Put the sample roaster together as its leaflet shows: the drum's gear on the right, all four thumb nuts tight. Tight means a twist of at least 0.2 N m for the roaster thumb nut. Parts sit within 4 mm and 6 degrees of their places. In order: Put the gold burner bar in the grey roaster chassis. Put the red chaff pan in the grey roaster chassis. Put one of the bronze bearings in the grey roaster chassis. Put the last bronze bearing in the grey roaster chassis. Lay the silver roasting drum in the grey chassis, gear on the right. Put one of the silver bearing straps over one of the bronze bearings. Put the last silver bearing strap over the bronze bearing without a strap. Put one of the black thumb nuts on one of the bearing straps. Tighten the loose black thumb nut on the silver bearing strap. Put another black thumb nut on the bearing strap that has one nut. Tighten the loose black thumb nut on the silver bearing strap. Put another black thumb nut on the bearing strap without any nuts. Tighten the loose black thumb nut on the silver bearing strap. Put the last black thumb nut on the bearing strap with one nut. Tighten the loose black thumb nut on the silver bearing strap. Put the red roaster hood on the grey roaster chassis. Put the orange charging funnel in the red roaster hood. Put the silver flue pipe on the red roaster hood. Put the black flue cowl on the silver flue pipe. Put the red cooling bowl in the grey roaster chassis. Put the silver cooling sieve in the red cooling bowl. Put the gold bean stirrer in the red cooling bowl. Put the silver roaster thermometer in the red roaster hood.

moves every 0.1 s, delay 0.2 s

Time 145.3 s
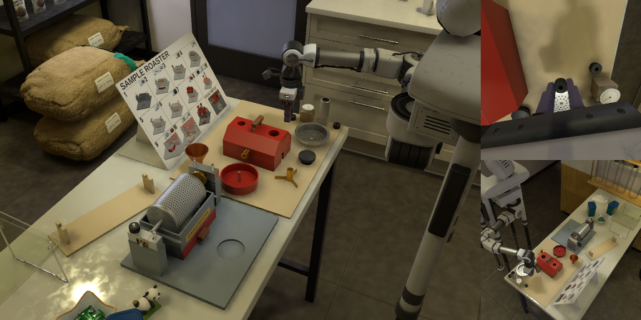C538 R542715588500600500528500596023e631663568

R478463459499475500500e479484503
R474471454500471500500e474482503
R471478452500468500500e471475501
R469486450499467500500e467480501
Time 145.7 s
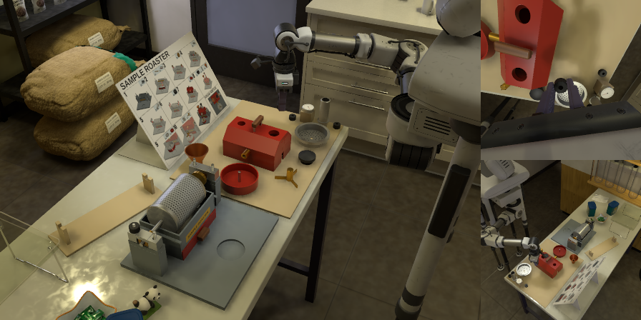C538 R534697573500600500495500600023e624654569

R468493449499467500500
R469496449500467500500
R470496448500467501500
R470496447499467501500
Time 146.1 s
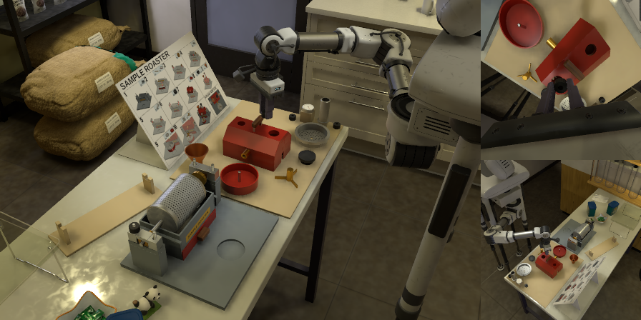C538 R520691551500600500447500585023e609646570

R470496447499467500500
R468495447500467500500
R467495447500466501500
R469495448499466501500
